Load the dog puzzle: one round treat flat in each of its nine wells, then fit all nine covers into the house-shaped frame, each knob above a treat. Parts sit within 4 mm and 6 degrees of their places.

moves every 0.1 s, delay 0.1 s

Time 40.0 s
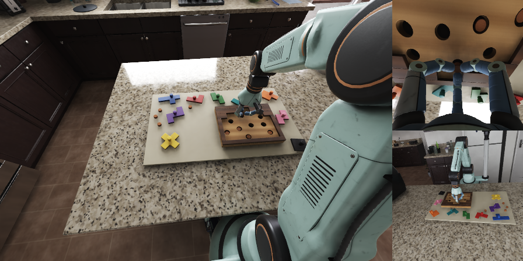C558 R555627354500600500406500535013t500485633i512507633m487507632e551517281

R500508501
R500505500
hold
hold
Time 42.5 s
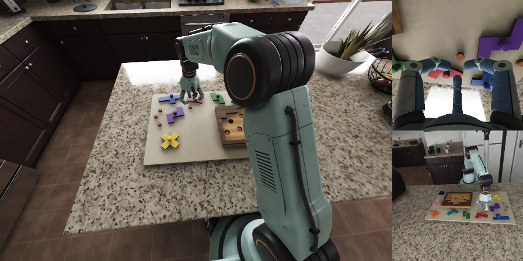C558 R492626374501600499403501526028t500478633i519511633m481511632e527535300

R500503500
hold
hold
R500503496
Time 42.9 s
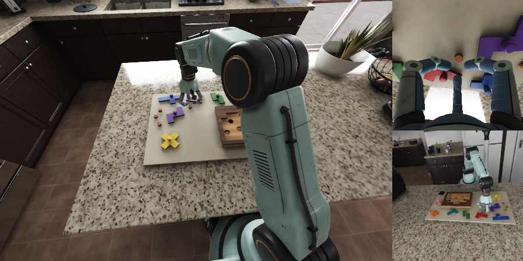C558 R491628375500600500403500525028t500478633i519511633m481511632e526536301

R499507493
R499509494
R500509497
R500510499
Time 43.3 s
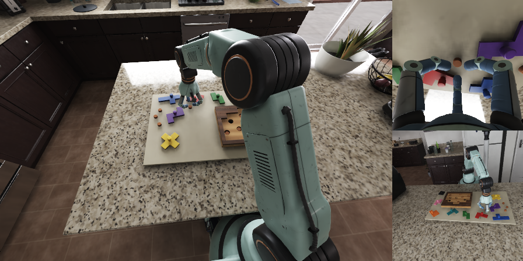C558 R491631373500600501403500525028t500478633i519511633m481511632e526536300

R500510500
hold
hold
hold
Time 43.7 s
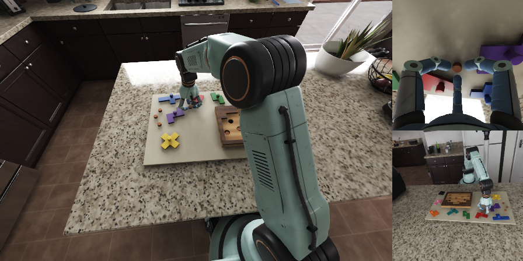C558 R491635372500600500403500525028t500478633i519511633m481511632e526537301

R501501500t500506500i495498500m504498500
R501502500
Rt500505500i495497500m504498500
Rt500504500i496497500m504498500
Rt500504500i496497500m504498500
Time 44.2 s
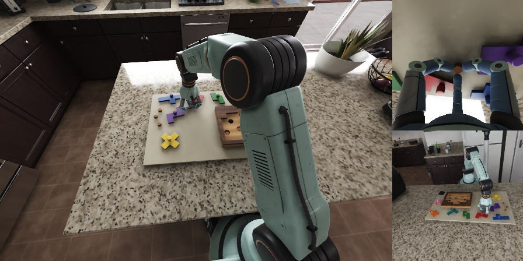C558 R491635372500600501403500525018t500484633i515509633m484509633e526537301

Rt500499500i500500499m504498500
Rt500501499i498499498m502499499
R500500500t500503497i495497496m504498496
R500494499t500504497
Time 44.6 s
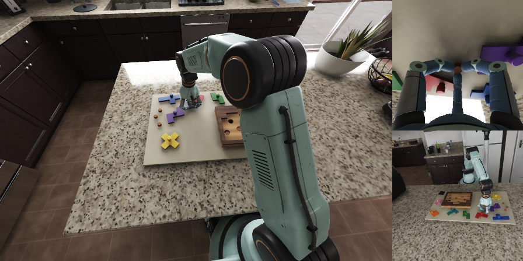C558 R491635372500600501403500525015t500484633i514508633m487507633e526537301

R501486499
R507476498t500504498i495497498m504498498
R515470496500501500500
R530472492
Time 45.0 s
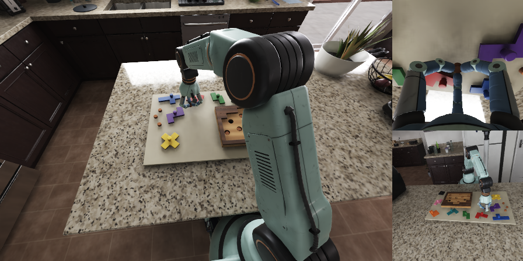C558 R493629372500600501403500525013t500486632i512507632m487507632e527534298

R544478489501501500500
R552487487501502500500i495496496m504497497
R556494486501502499500i494496496m505496497
R556499486501501499500t500505497i493495495m506496496
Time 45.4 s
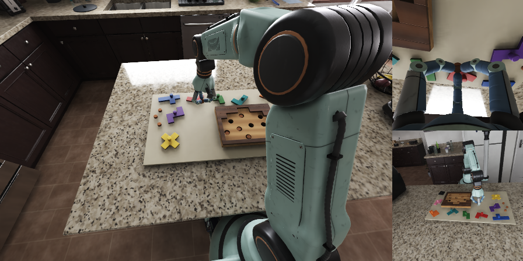C558 R510619368499600502404499527013t500486632i512508633m487508632e537524290

R556500486501501499500
R555500487501502499500
R556500488
R556500488500501499500
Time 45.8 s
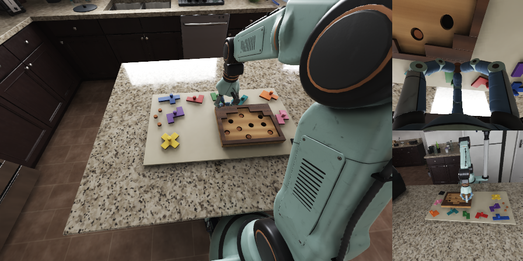C558 R535619362500600504404499529013t500486633i512507633m487507632e546518282

R556501489501502499500
R556501489
R554502488501501499500
R548506489501501499500
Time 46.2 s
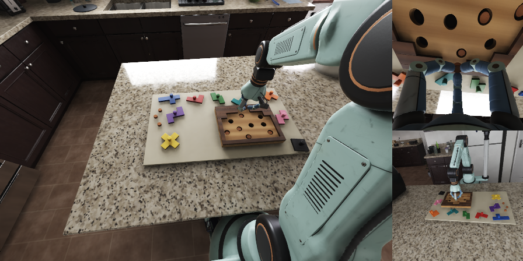C558 R560619356500600506405498531013t500486633i512507633m487507632e552515277

R539510491501502499500
R525515495i495495496m505497497
R512516499i494495495m506496496
R504511500i495495496m505497497
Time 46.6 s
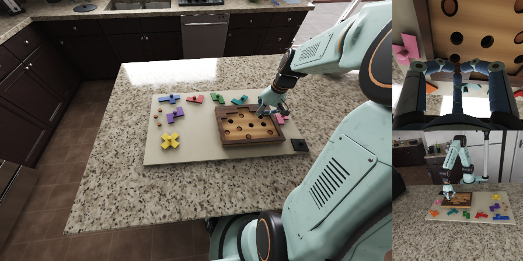C558 R577624353500600507406498533013t500486633i512507633m487507632e557515277

Rt500504497i496496496m504497497
hold
Rm503497498
Ri496496497
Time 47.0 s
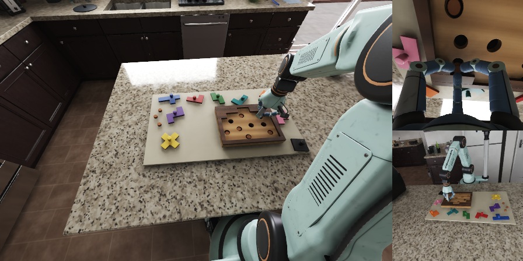C558 R578626353501600507406499533013t500485633i512507632m487507632e557516279

R499503500
R499507500
R500507500
R500505500
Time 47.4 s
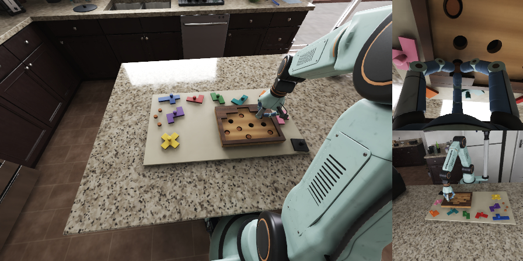C558 R578628353501600507406499533013t500485633i512507632m487507632e557516279

hold
R499501500
hold
hold
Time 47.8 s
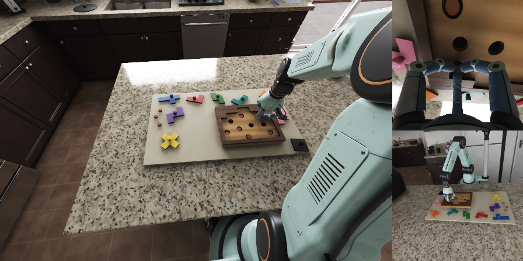C558 R578629353501600507406499533013t500485633i512507632m487507632e558516280

R501501501t500503498i497497498
Rt500501499i499499499m501499499
Rt500499500i501501500m499501500
R500499500t500496500i503502500m497502500
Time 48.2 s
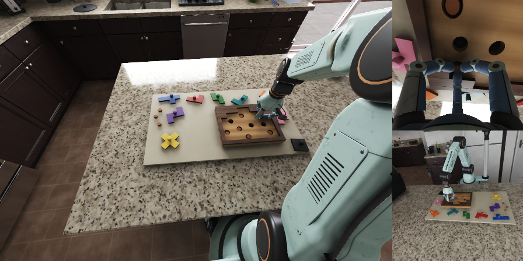C558 R578629353501600507406499533013t500485633i512507632m487507632e558517280

R499492500t500494500i505503500m495503500
R495485500t500493500i506503500m495503500
R483480500t500496500
R469479501
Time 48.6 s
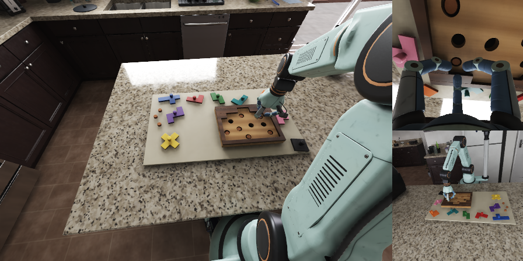C558 R576625353501600507406499533025t500478633i517510632m482510632e557516278

R453485502499499500500
R442492502
R437497502
R437498502499500501500
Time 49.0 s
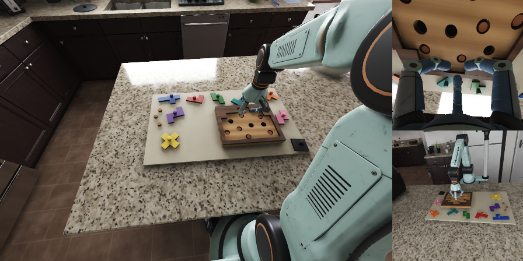C558 R554619353502600506405500532028t500478633i519511632m481510632e551513274

R437498502498500501500
R438499502
R437501503499499501500
R437501504
